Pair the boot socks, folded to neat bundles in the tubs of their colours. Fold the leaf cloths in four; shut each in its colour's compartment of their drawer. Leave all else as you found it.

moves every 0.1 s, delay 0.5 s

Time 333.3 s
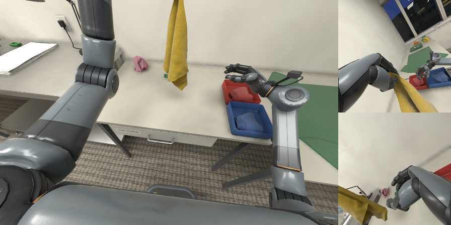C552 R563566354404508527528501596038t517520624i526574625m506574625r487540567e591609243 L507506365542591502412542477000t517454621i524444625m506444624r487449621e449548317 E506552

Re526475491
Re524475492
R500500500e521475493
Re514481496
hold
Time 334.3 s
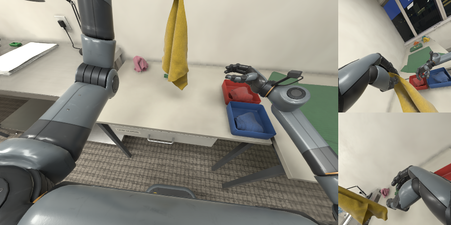C552 R563566354404509527528501596038t517520624i526574625m506574625r487540567e615589234 L507506365542591502412542477000t517454621i524444625m506444624r487449621e449548317 E506552

hold
hold
hold
hold
hold
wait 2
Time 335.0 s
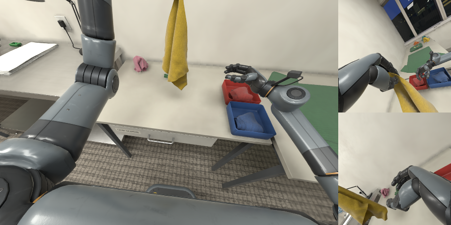C552 R563566354404508527528501596038t517520624i526574625m506574625r487540567e615588234 L507506365542591502412542477000t517454621i524444625m506444624r487449621e449548317 E506552

hold
hold
hold
hold
hold
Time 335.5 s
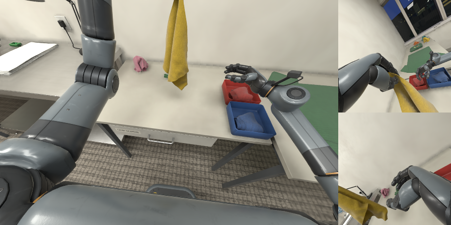C552 R563566354404508527528501596038t517520624i526574625m506574625r487540567e615588234 L507506365542591502412542477000t517454621i524444625m506444624r487449621e449548317 E506552

hold
hold
hold
hold
hold
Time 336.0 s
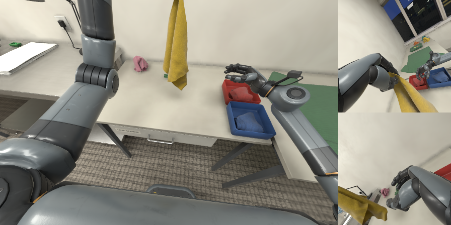C552 R563566354404508527528501596038t517520624i526574625m506574625r487540567e615588234 L507506365542591502412542477000t517454621i524444625m506444624r487449621e449548317 E506552

hold
hold
hold
hold
hold
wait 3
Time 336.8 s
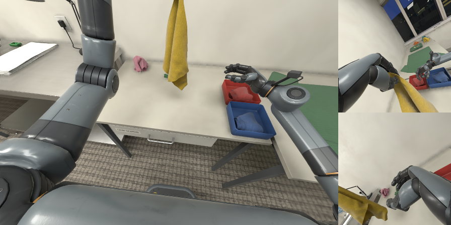C552 R563566354404508527528501596038t517520624i526574625m506574625r487540567e615588234 L507506365542591502412542477000t517454621i524444625m506444624r487449621e449548317 E506552

hold
hold
hold
hold
hold
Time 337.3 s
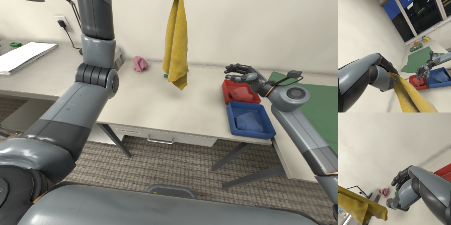C552 R563566354404508527528501596038t517520624i526574625m506574625r487540567e615588234 L507506365542591502412542477000t517454621i524444625m506444624r487449621e449548317 E506552

hold
hold
hold
hold
hold
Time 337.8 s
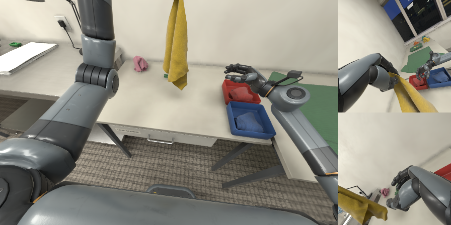C552 R563566354404508527528501596038t517520624i526574625m506574625r487540567e615588234 L507506365542591502412542477000t517454621i524444625m506444624r487449621e449548317 E506552

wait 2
R500496500e501495500 L500496499e502496500
R500488500e501488500 L500489499e502488500
R500480499e501481500 L500480499e501480500
R500475499e502477501 L499474500e501474500
R499475499e502477501 L499475500e501475500
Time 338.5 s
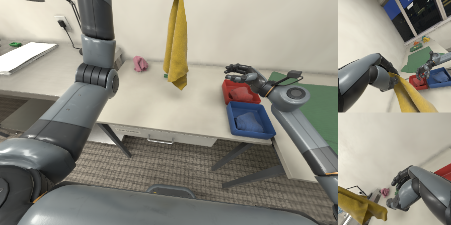C552 R563566354404508527528501596038t517520624i526574625m506574625r487540567e615588234 L507506365542591502412542477000t517454621i524444625m506444624r487449621e449548317 E506552

R499478500e500479500 L500479500e500478500
R500480500e499479500 L500480500e499479500
R501478500e500478500 L500478500e500477500
R500479500e500479500 L500479499e500479500
R500479500e500479500 L500479499e500479500
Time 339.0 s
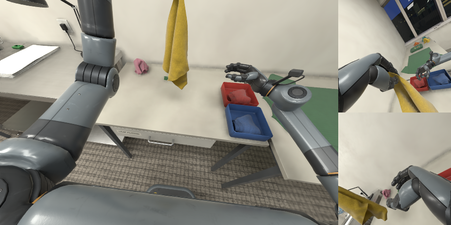C552 R563565354404508527528501596038t517520624i526574625m506574625r487540567e616587234 L507504365542591502412541477000t517454621i524444625m506444624r487449621e449547317 E506552

R500482500e499481499 L500482500e500481500
R500487500e497485499 L500487500e500486500
Re498493499
hold
hold
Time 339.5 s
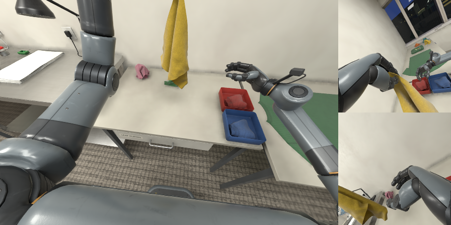C552 R563564354404508527528501596038t517520624i526574625m506574625r487540567e616587235 L507504365542591502412541477000t517454621i524444625m506444624r487449621e449547317 E506552

hold
hold
hold
R499500500501499500500 L499499500500501500500
R498501504501497502500 L500499500500503500500
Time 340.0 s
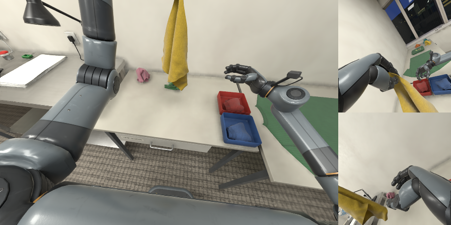C552 R563567354404509528528501596038t517520624i526574625m506574625r487540567e615588234 L507506365542591502412542477000t517454621i524444625m506444624r487449621e449549317 E506552

R496503508500494503500 L500500500500505500500e496496500
R492505512500491504500 L500500501500507499500e490492501
R489505515500488505500 L499499501500509499500
R488505515501487506500 L499500501500510499500
R488506514501487506500 L500500500500511499500e499491500
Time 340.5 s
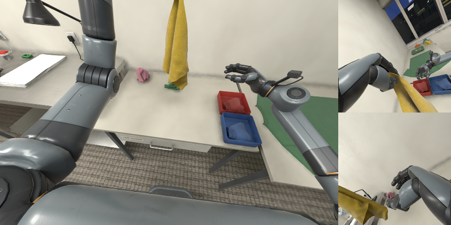C552 R563566354404508527527500596038t517520624i526574625m506574625r487540567e615589235 L507506365542591501412542478000t517454621i524444625m506444624r487449621e449548317 E506552

R488505513501488506500 L501500500500511499500e494487500
R488503511500488506500e481506529 L500499501500510499500
R486503509500488506500e474508529 L499499501500510498500
R485503507501487506500t500501500i500499500m500499500e469509529 L500499500500510498500
R484505506500487506500e472506526 L500501500500510499500e502487499
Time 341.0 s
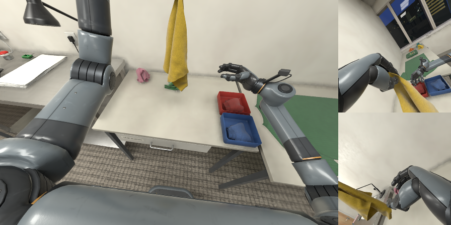C552 R559569360400500509509501600038t517520624i526574625m506574625r487540567e608594247 L507506365543590496410543490000t517454621i524444625m506444624r487449621e448545317 E506552

R484504505498488506500e476501524 L500500500500510500500
R485503504497488506500e478499522 L499500500500509500500
R484503503497488506500t500502500e477497522 L500499500500509499500
R483503504497488507500t500501500i500499500m500499500e476496522 L500499500500510499500
R483502504498488507500t500501500e475494522 L500499501500510500500
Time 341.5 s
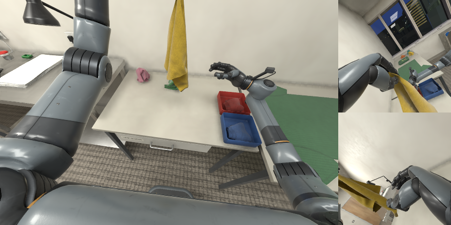C552 R552570365402488485485499599038t517520624i526574625m506574625r487540567e596598263 L507506365544589487411545508000t517454621i524444625m506444624r487449621e447538317 E506552

R485502503498489506500e477493520 L500500501500508500500
R487501502498491505500e479492516 L501500500500507500500
R489501501499493503500e482493513 L501500499501506500500
R492501500499495502500e486494510 L500499498501504500500e508466486
R496500500499497501500 Le505476489
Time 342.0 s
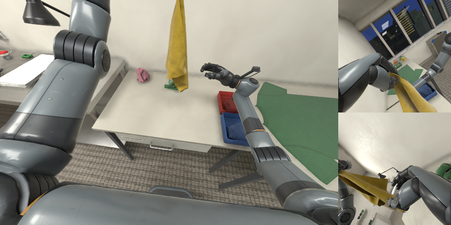C552 R543572367410475464463501593035t517521624i526573625m506573625r487540567e583597275 L507506365542588479414546524000t517454621i524444625m506444624r487449621e450528316 E506552

hold
R500500500
L500500500
R500500500
hold
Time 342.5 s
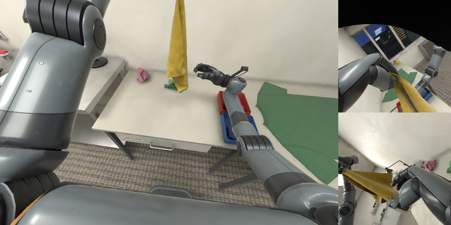C552 R537573368419466452449500586034t517521624i526572625m506572625r487540567e572594284 L508506364539588474418546535000t517454621i524444625m506444624r487449621e455512310 E506552

hold
hold
hold
hold
hold
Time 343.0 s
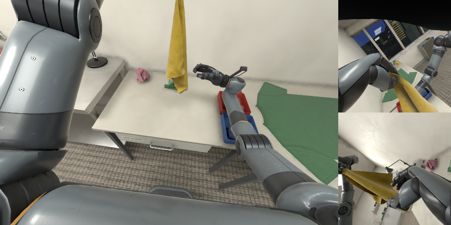C552 R537573368420466451448500585034t517521624i526572625m506572625r487540567e572593284 L507506364539588475418546535000t517454621i524444625m506444624r487449621e456509308 E506552

hold
hold
hold
hold
hold
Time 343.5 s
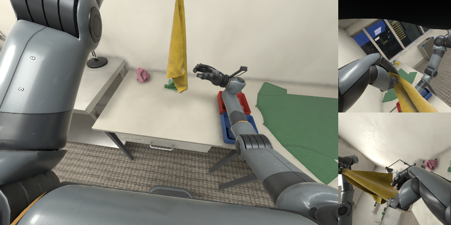C552 R537573368420466451448500585034t517521624i526572625m506572625r487540567e572594284 L507506364539588475418546535000t517454621i524444625m506444624r487449621e456509308 E506552

hold
hold
hold
hold
hold
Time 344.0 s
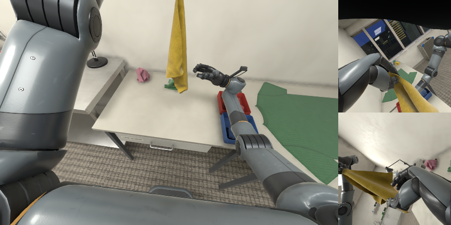C552 R537573368420466451448500585034t517521624i526572625m506572625r487540567e572593284 L507506364539588475418546535000t517454621i524444625m506444624r487449621e456509309 E506552

hold
hold
hold
hold
hold
hold
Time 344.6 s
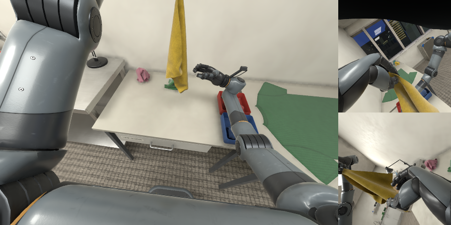C552 R537573368420466451448500585034t517521624i526572625m506572625r487540567e572593284 L507506364539588475418546535000t517454621i524444625m506444624r487449621e456509309 E506552

R502500498501502500500 L499499502501498500500e488528512
R504500497501504499500 L499500501502495500500e479545520
R505501497500506498500 L497503500502492501500
R507501494500510497500 L496503499504488501500
R511500490501513496500 L497502498506485501500
R512500488502514496500 L498502497506484502500
R511500489502514496500 L498502498506483502500e475523501
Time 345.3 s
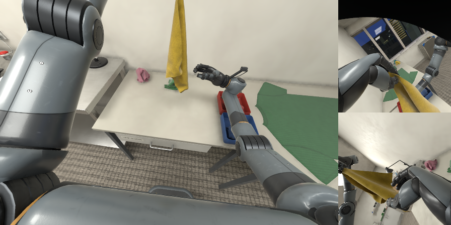C552 R537573367419466452450499586034t517521624i526572625m506572625r487540567e571594284 L507506365539589477417545533000t517454621i524444625m506444624r487449621e454514311 E506552

R509502490501515496500 L497504500506483501500
R507502491501515496500 L496504501506483501500
R505501491501514496500 L497503501506483502500
R504501490501514496500 L499503500507483502500
R502501490501513496500 L500503500507484503500
